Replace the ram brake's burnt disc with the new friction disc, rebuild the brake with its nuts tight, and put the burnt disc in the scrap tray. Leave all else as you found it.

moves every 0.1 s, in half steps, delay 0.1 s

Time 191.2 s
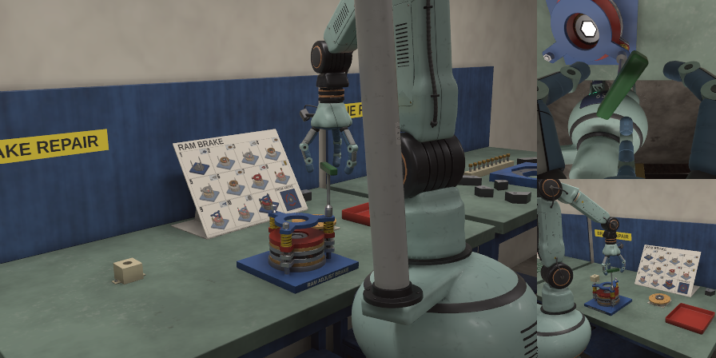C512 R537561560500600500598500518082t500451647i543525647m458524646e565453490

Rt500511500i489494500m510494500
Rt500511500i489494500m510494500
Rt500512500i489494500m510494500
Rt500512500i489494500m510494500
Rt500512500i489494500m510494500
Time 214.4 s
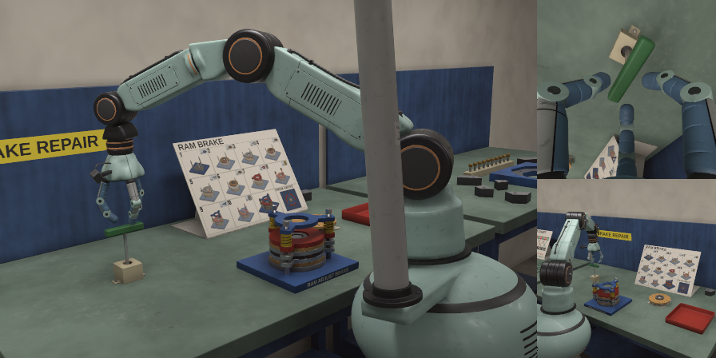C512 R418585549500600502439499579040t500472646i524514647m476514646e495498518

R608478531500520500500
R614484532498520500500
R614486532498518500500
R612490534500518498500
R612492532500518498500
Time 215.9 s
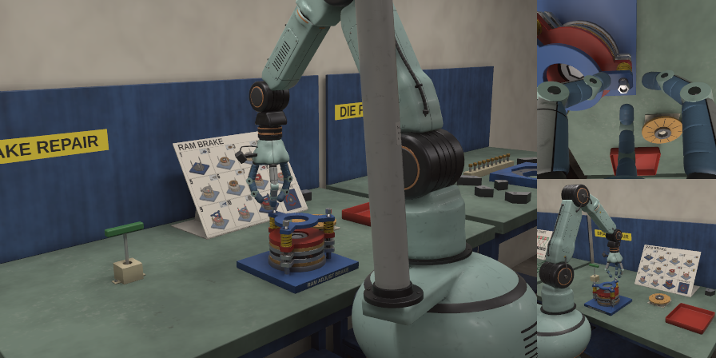C512 R502584571499600500487500599040t500472646i524514647m476514646e542462519

R500516500
R500504500
hold
hold
Rt500504500i495497500m504498500
hold
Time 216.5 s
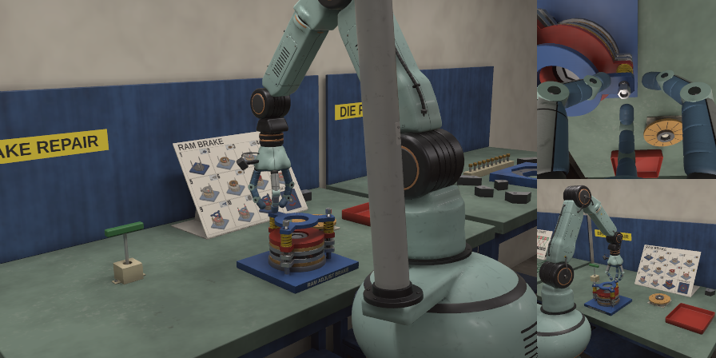C512 R502587571500600500487500599040t500472646i524514647m476514646e541464522

Rt500504500i495497500m504497500
Rt500504500i495497500m504497500
Rt500504500i495497500m504497500
Rt500504500i495497500m504498500
Rt500504500i495497499m504498500
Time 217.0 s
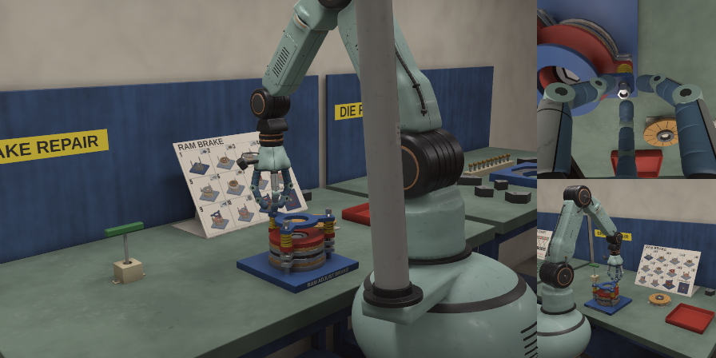C512 R502587571500600500487500599026t500478646i517510647m482511646e541464522

Rt500504500i495497499m504498500
Rt500504500i495497500m504498500
Rt500504500m504497500
Rt500504500i497498500m504497500
Rt500499500m504497500
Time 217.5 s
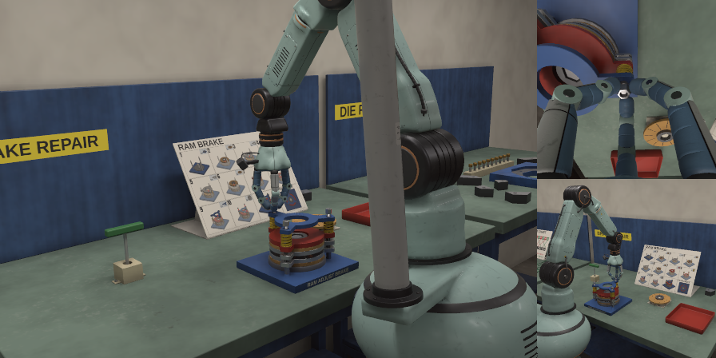C512 R502587571500600500487500599013t500484646i510506647m487508647e541464522

Rt500503499i496498498m504498498
Rt500507497i491495495m508495495
Rt500511495i487493492m513493492
Rt500509495i489494493m511494493
R500500500500494500500t500507497i492496496m509495495
R500500498500462500500
R500498496500426500500
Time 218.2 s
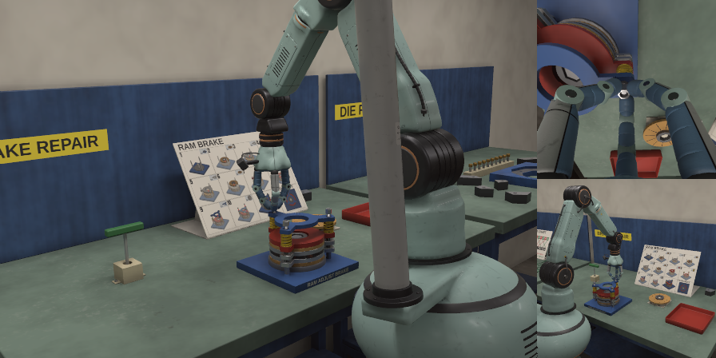C512 R502587571500600500485500599008t500486646i508505646m489507646e541464522

R500498496500408500500i492494495
R502500496500404500500t500508496i490493493m511493493
R502500496500406500500t500509495i489492492m513492492
R504498496500406500500
R504498498500406500500
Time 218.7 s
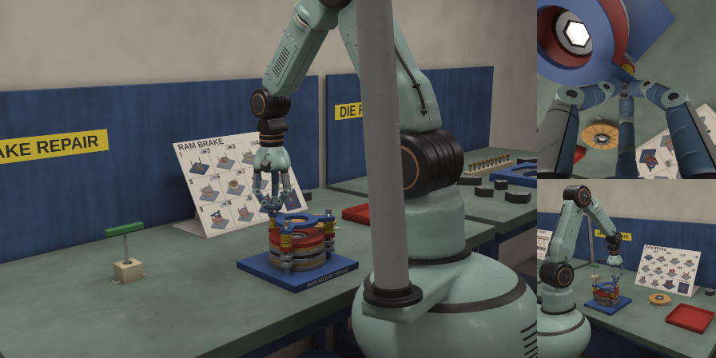C512 R502587570500600500418500557008t500486646i508505646m489507646e541463521

R504498498500404500500
R506498498500404500500
R506498498500406500500
R506498500500406498500
R506498500500406498500
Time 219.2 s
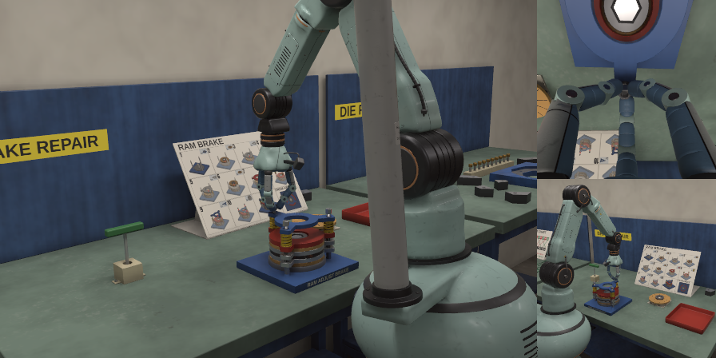C512 R502587570499600500404499471008t500487646i508505646m489507646e542463521

R506498500500408500500
R506498502500406500500
R506498502500406500500
R506496502500412500500
R504486502500444498500
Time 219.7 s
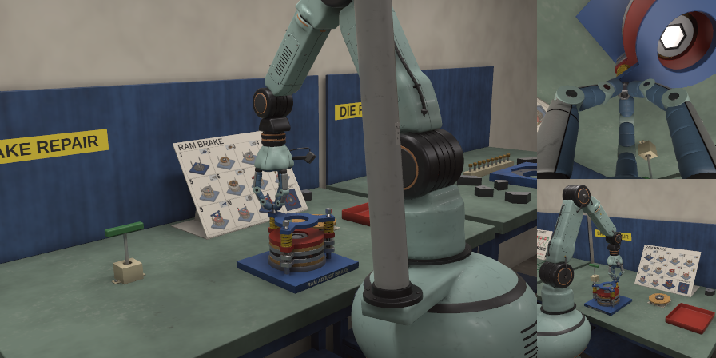C512 R503587570499600500463500407008t500487646i507505646m488507646e542463521

R502476498
R489466479500498500500i490492494m514492491
R472464453t500506497i494495496m510494494
R452478428
R442498413i493496496m509495495
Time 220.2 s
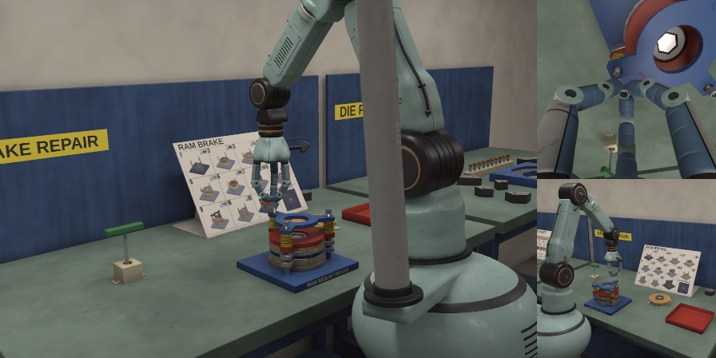C512 R501580565500600500487500401008t500486646i508504646m489506646e544460515

R439514407t500508496i491495495m510494494
R439526407t500509496i490494494m511493493
R439534407t500510495i489493493m512492492
R441538409
R444546413
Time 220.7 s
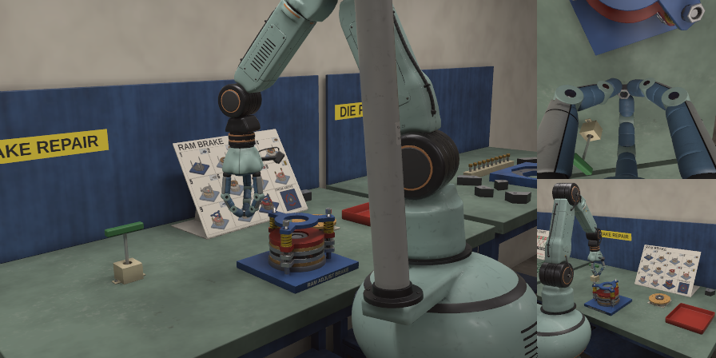C512 R484584541500600501487501401008t500486646i509504646m489506646e538461509

R444552415i489494494
R446562417
R450570424
R457578438
R467584450
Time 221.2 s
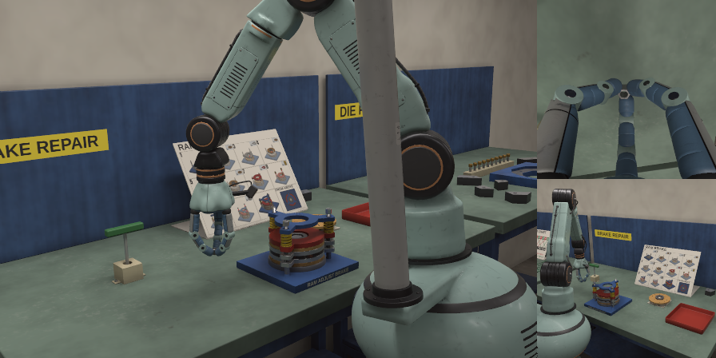C512 R469599518501600500487501401008t500486646i508504646m490506645e521468506

R478580467
R489568485
R496548496
R500530500
R500514500t500508497i491495495m510493495
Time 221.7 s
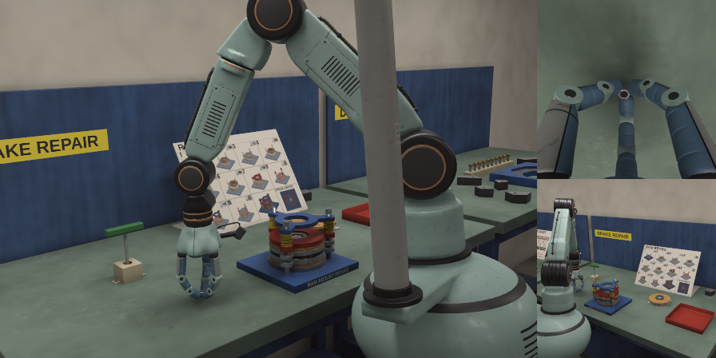C512 R463618510500600500487500401008t500486646i508504646m490506645e506479505

Rt500507497i493496496m508495496
R500500500
Rm508494495
Rt500505497i495497497m506496496
Rt500502499i498499499m502498499
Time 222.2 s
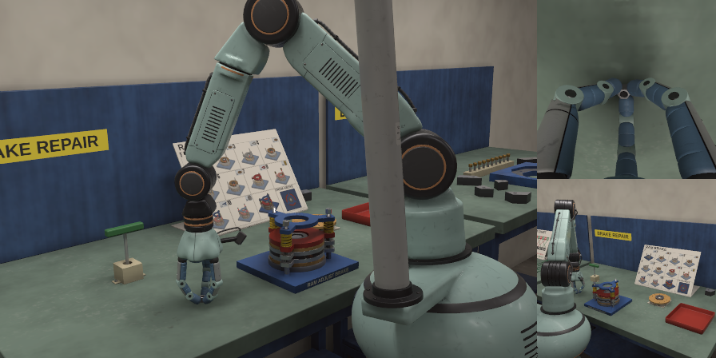C512 R463620510500600500487500401009t500486646i508504646m489506646e505480505

Rt500499500i501500500m499501500
Rt500497500i503502500m497502500
Rt500495500i504502500m496502500
Rt500490500i511507500m492505500
Rt500494500
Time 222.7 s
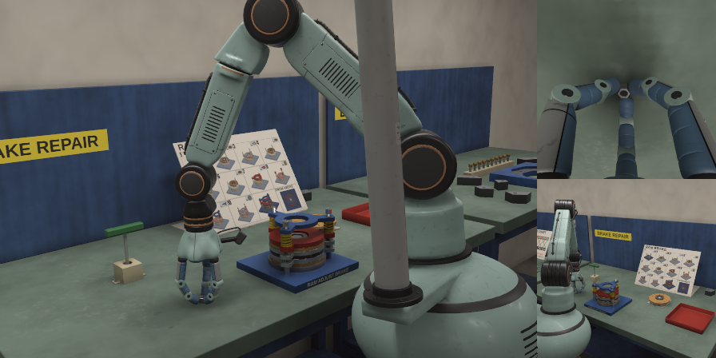C512 R463620510500600500487500401015t500482646i511506646m486508646e505480505

hold
R500498500
R500484500500506500500
R504466502500516500500
R514452507500546500500
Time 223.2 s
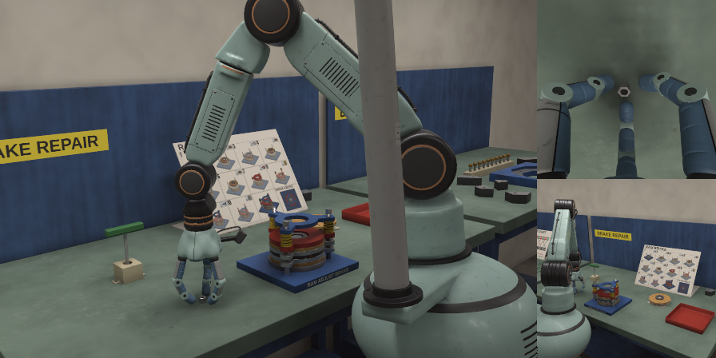C512 R463619510500600500485500401032t500476646i521512646m479512646e506480505

R525446515500576500500
R537440522500592498500
R547438528500598498500
R554438533500598500500
R560440537500598500500
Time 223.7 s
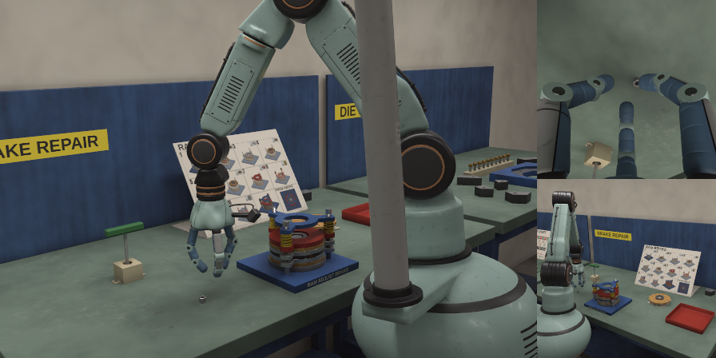C512 R471603515500600500425500433032t500476646i521512646m479512646e520469505

R562442537500598498500
R564444539500598498500
R566448541500598498500
R566452541500598498500
R566458541500600498500
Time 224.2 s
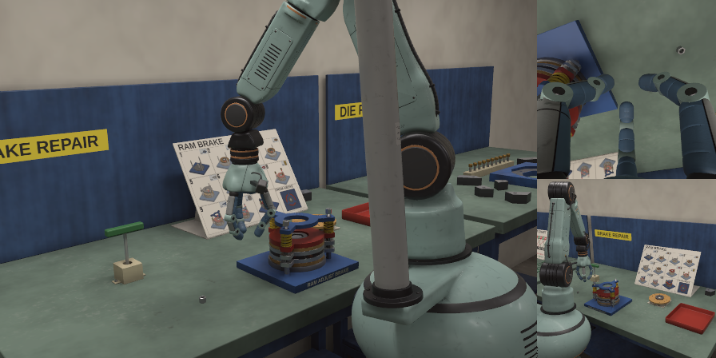C512 R489587525499600500402499520032t500476646i521512646m479512646e542458504

R566466539500598498500
R562478539500598498500
R554494533500596498500
R533518522502580498500
R519534511502560498500
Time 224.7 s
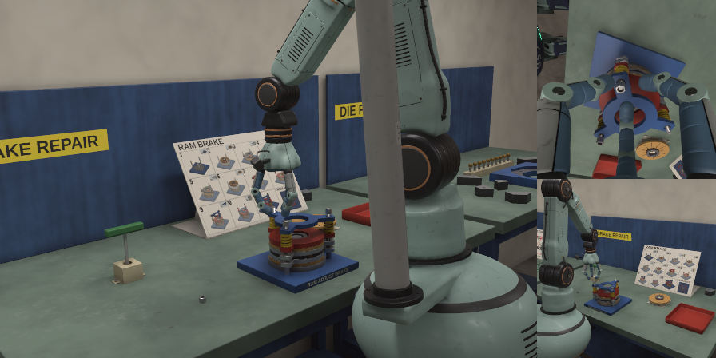C512 R506580535499600499459500591032t500476646i521512646m479512646e556455500

R506536506500536498500
R502528502
R502516500502502500500
hold
hold
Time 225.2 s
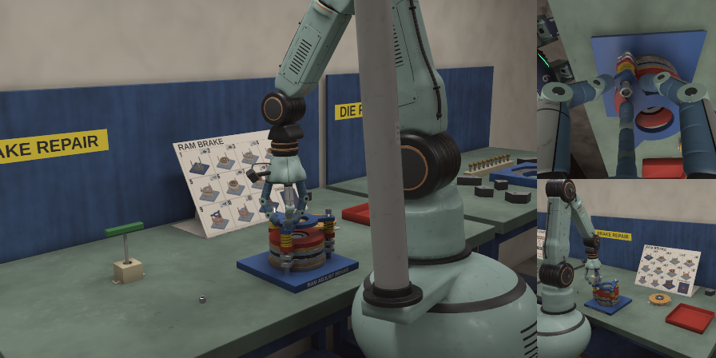C512 R509587537500600500488500599032t500476646i521512646m479512646e552456504

hold
Rt500504500i497498500m504498500
hold
Ri497498500m504498500
Rt500504500i497498500m504498500
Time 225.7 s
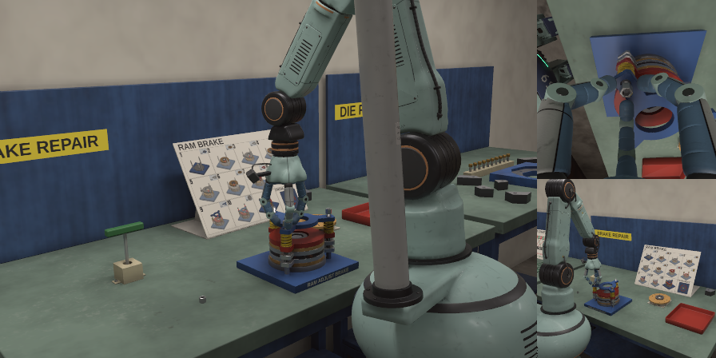C512 R509587537500600500488500599026t500479646i519511646m482511646e552456503

Ri497498500m504498500
Rt500504500i496498500m504497500
Rt500504500i496498500m504497500
Ri496498500m504497500
Rt500504500i496498500m504498500
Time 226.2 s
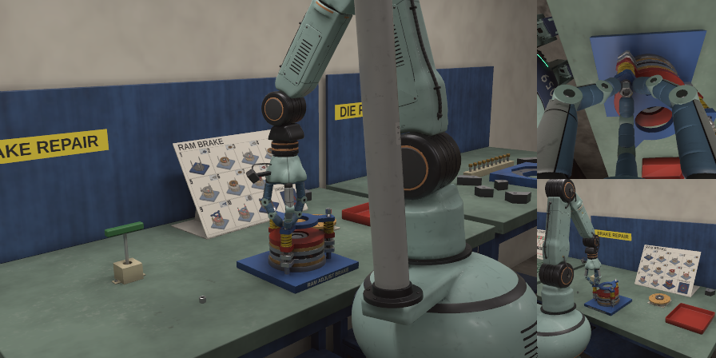C512 R509587537500600500488500599014t500485646i514508646m488507647e552456503

Rt500499500i496498500m504498500
Rt500501500i499499500m501499500
Rt500504498i494497497m506497497
R500502500t500509496i490494493m510494493
Rt500511495i487492492m513493492
R500500500500494500500
R498500500500460500500t500506497i492495496m507496496
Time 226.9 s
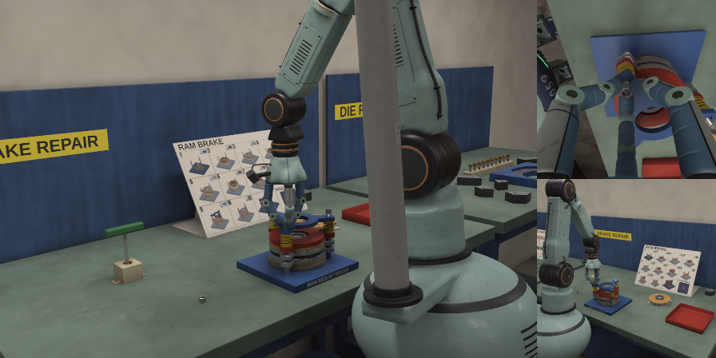C512 R509587537500600500488500599008t500487646i511506646m491505646e552456504

R498500500500424500500
R498500500498408500500t500507497i492495495m508495495
R500500500498406500500t500508496i491494494m510494494
R500500500500406500500t500509496i490492494m512494493
R500500500500406500500t500509495i489492493
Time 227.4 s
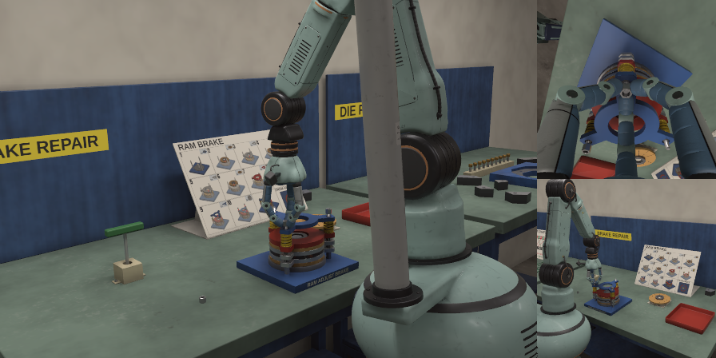C512 R509587537500600500430500571008t500487646i511507646m491505646e551456504

R500500500500404500500
R500500500500404500500
R500498500500406500500m512493493
R500498500500406500500
R500500500500404500500
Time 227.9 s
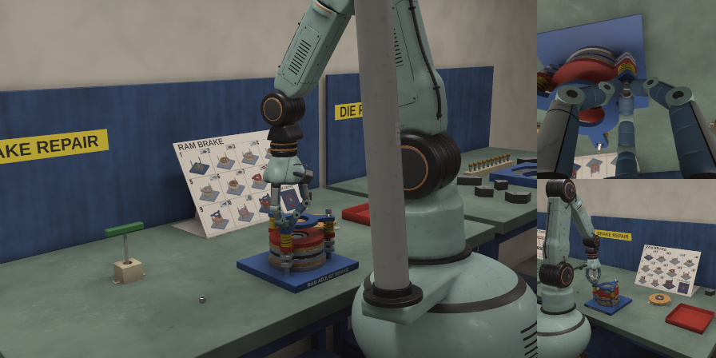C512 R508587537500600500401500490008t500487645i511507646m491505646e551456504

R500500500498406500500
R500498500498406500500
R502498500500406500500
R502500498500404500500
R500498500500412500500
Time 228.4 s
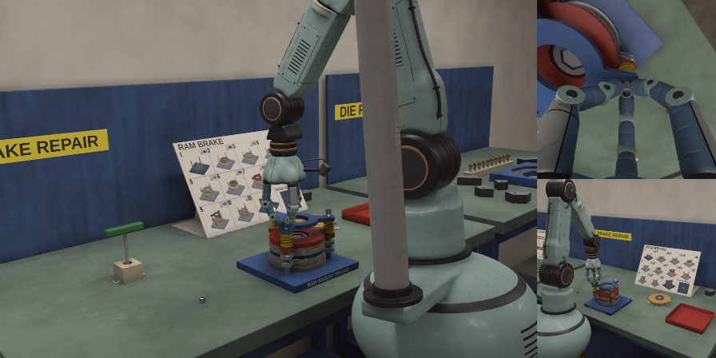C512 R508587537500600499447500415008t500487645i511507646m491505646e551456504

R500488500500446500500
R498476496
R477472479t500507497i491493495m510495494
R454480458t500506498i493494496m508496496
R433508441500500500500
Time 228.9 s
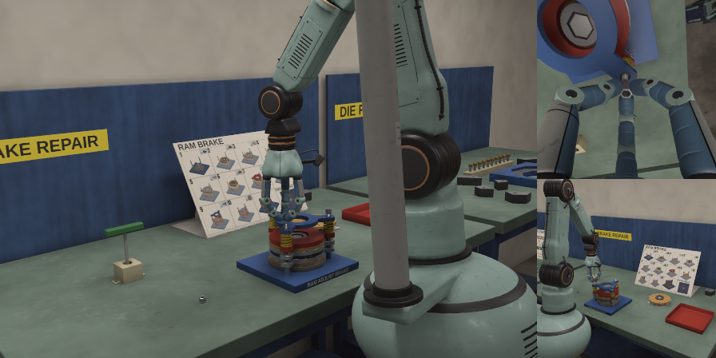C512 R506583535501600500486500401008t500487645i511506646m491505646e554455501

R423542434t500508497i492494495m509495495
R427570438t500509496i490493494m510494494
R439588445t500510495i489492493m511493493
R454600458
R468606470
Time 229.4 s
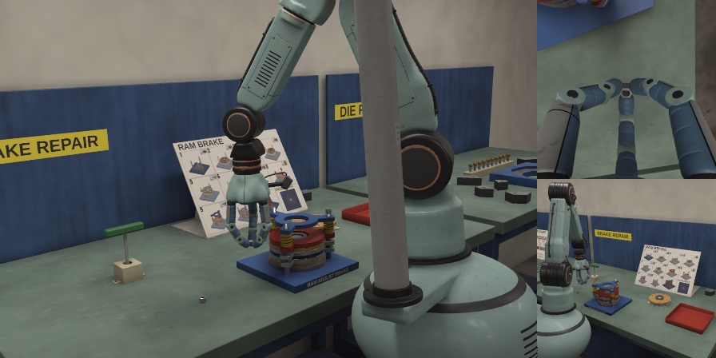C512 R488596519501600500486500401008t500487646i511506646m491505646e535461504

R481598483
R492578494
R498556498
R502536498
R502518500t500508496i491494495m509495495
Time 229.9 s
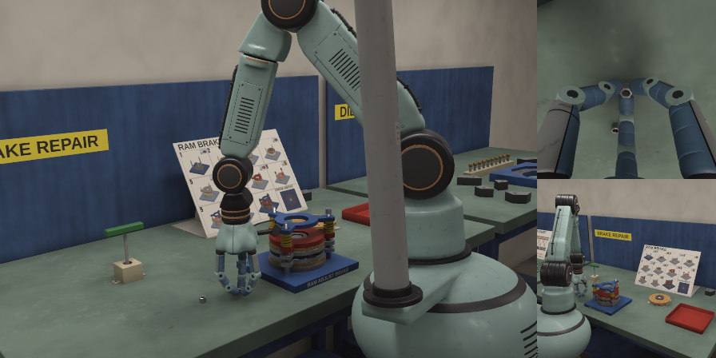C512 R483619514501600499486500401008t500487646i511506646m491505646e513475509

Rt500506497i492496495m508496495
Rt500506497i490495495m509494495
Rt500508497i489494494m510494494
Rt500506497i491495495m508495495
Rt500502499i497498498m503498498
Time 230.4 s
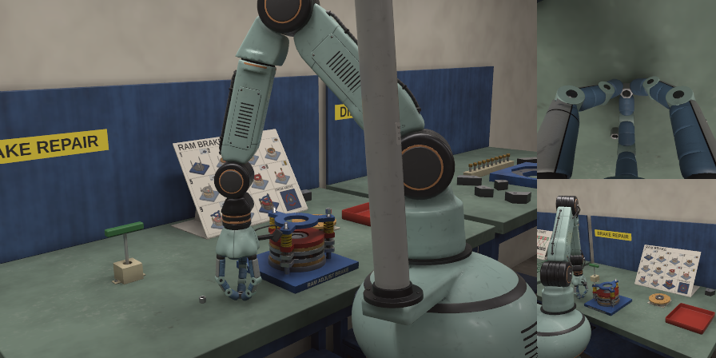C512 R483620514500600500486500401008t500487645i511506646m491505645e512475509

Rt500499500i501500500m499500500
Rt500497500i503502500m497502500
Rt500494500i505502500m495503500
Rt500488501i510505501m488507501
R500504500t500487502i511506502m486508502
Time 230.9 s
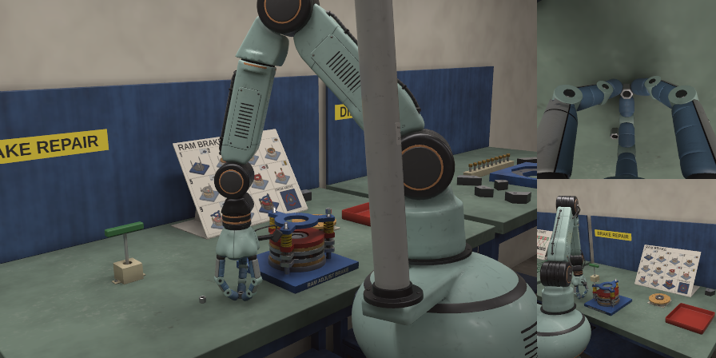C512 R483621514500600500486500401012t500486644i513507645m490506645e512476509

Rt500487503i511507503m486507503
R500500500t500489502i509506502m489506502
R502486500500504500500t500493502i505504502m493504502
R502464502500510500500t500504500i495497499m505497499
R504434504500532500500t500512497i487492495m514492495
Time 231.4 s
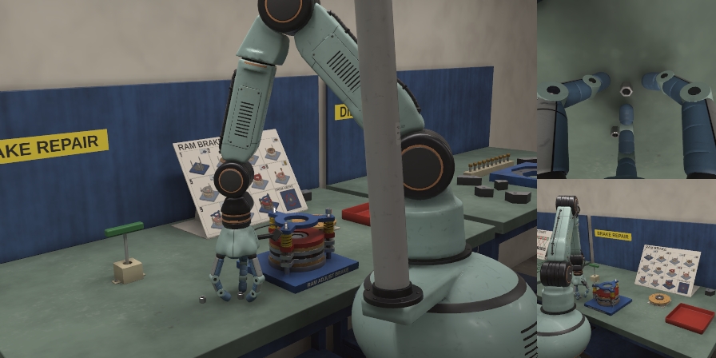C512 R483619514500600500485500401042t500470647i525514647m475515647e513475509

R510412507500556500500t500514495i484490493m517490493
R521400517500576498500t500500501i500500501m500500501
R533394528500590498500t500495503i507504504m493504504
R548402544500598498500
R561414555500602498500
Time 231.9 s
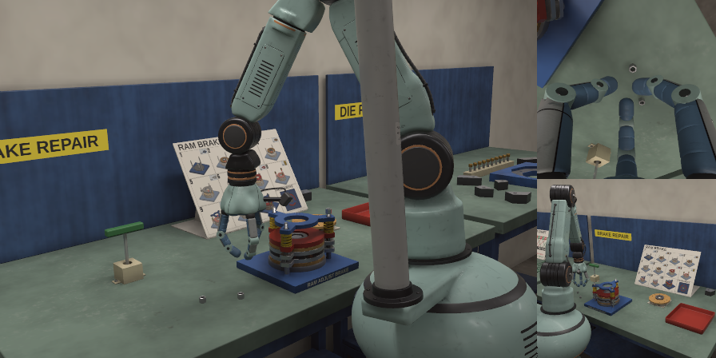C512 R487595518500600500434500425023t500478646i516509645m484509645e535461504

R571432564500602498500
R582446572500604498500i501501500
R588462578500604498500
R590476582502604498500
R588492580502604496500
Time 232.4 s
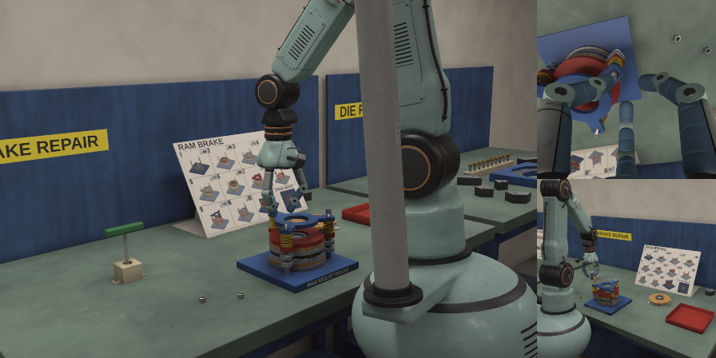C512 R508578536499600499401499512031t500476647i520512647m480512646e558454498

R588502580502606496500
R582514576502606496500
R571524564502600498500
R552534547502588498500
R531538528502570498500
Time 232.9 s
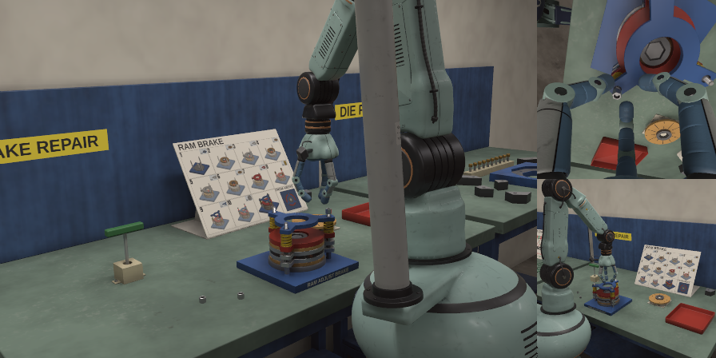C512 R530579556499600499454500589031t500476647i521512647m480512646e559454501

R515538513502542498500
R506532504
R502518500500502498500
hold
hold
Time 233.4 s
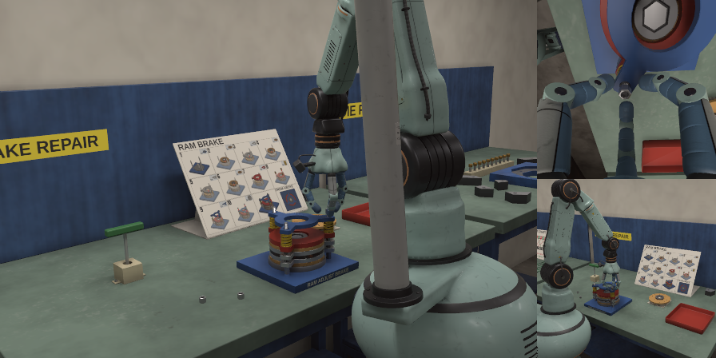C512 R535587559500600500487500599031t500476647i521512647m480512646e556456509

Rt500506500i496497500m504498500
hold
Rt500506500i496497500m504498500
Rt500506500i496498500m504498500
Rt500506500i496498500m504498500
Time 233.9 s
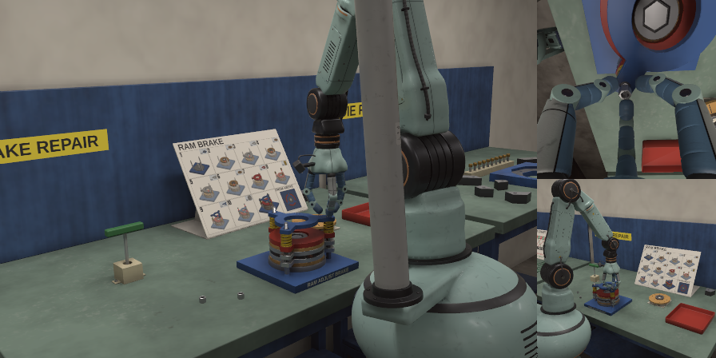C512 R535587559500600500487500599022t500482647i517510647m483510647e556456509

Rt500506500i495498500m504497500
Rt500501500i495497500m504497500
Rt500500499i495497500m504497500
Rt500504498i498499499m502499499
Rt500509496i495497496m507496496
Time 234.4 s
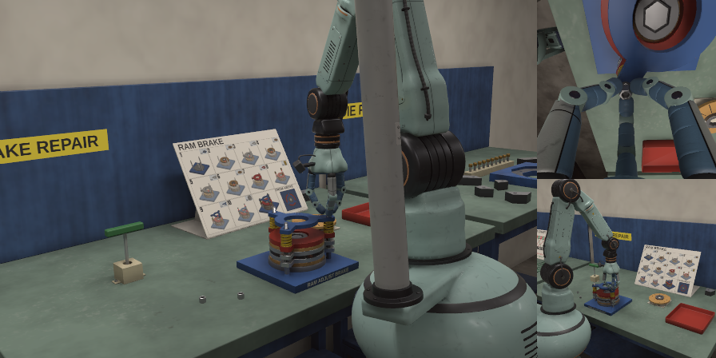C512 R535587559500600500487500599011t500486647i510506647m488507647e556456509

R500500500500494500500t500511495i492495494m510495494
R500500500500460500500
R500500500500424500500t500509496i493496496
R500498500500410500500t500510496i493495496m509494495
R500498498500408500500t500511495i492494495m511494494
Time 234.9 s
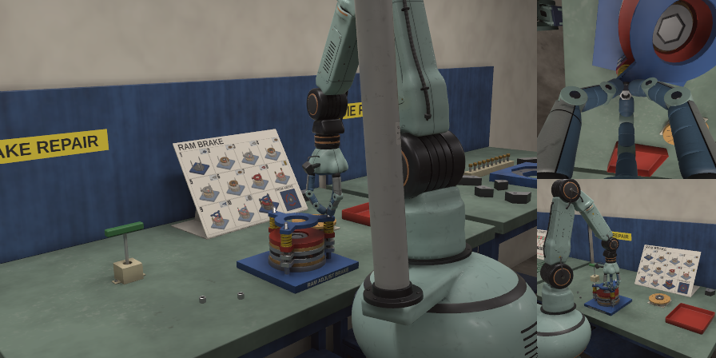C512 R535587559501600500450501587009t500488647i510506645m489507646e556456509

R500500498500406500500t500512494i490494494m512493492
R502500500500404500500i490493494m513492492
R502498500500406500500
R502498498500406500500
R502498500500406500500
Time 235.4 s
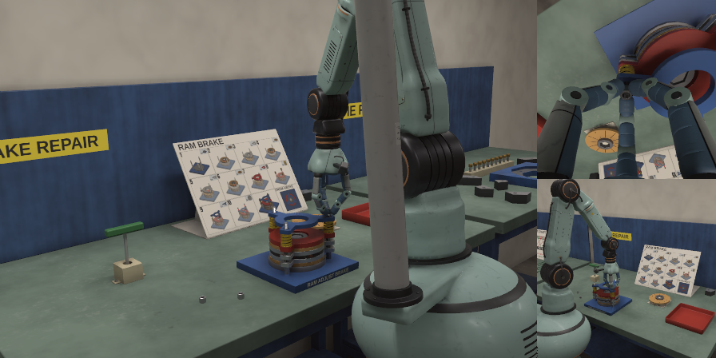C512 R535587559501600501401501516008t500489647i510506645m489507646e556456509

R502498500500404500500
R504498500500406500500
R504498500500406500500
R504498500500406500500
R504498500500404500500
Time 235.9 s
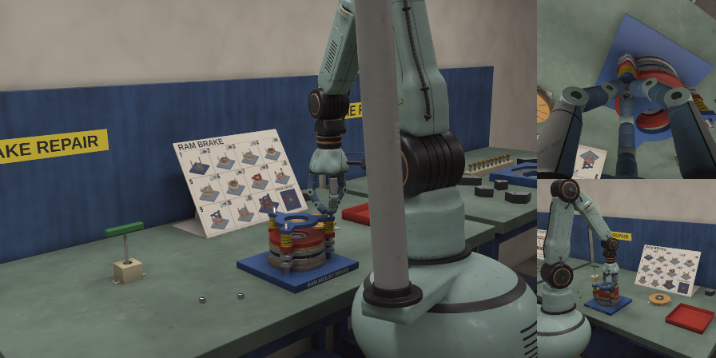C512 R536587559500600501426501433008t500489646i509506646m488507646e556456508

R502500502500404500500
R502498502500412500500
R502488500500446500500
R498476496
R473466485t500509496i493493496m512492493
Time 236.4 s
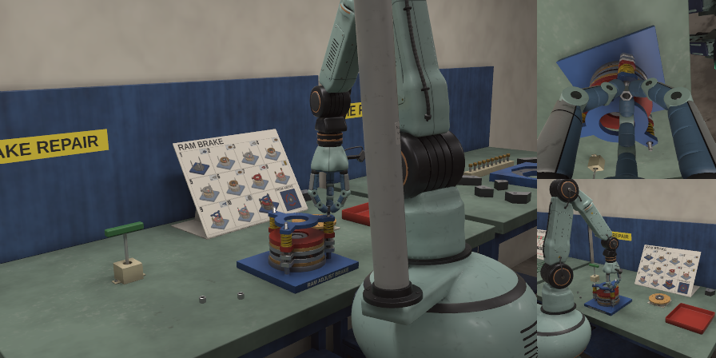C512 R536585559500600501486501401008t500489647i509506645m488507646e557456507

R443462473500500500500t500508496i495495496m510494494
R414470462i494494496m510493494
R398480455500500500500t500510495i492494495m511493493
R391492451t500511494i490493494m512492492
R391500449i489493494m513491492
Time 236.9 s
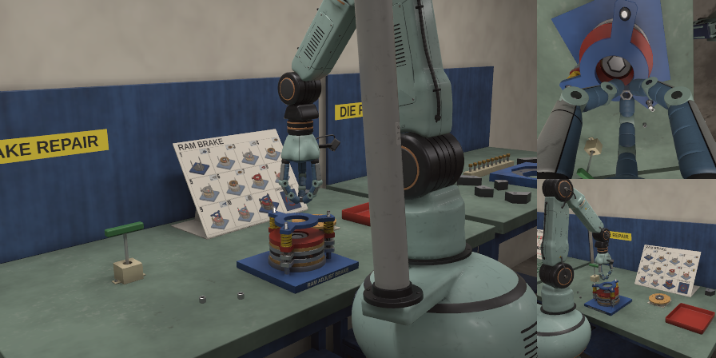C512 R515577550500600502487502401008t500489647i510506646m489507646e558455501

R391512451
R391526451
R396542453
R402556455
R414574460
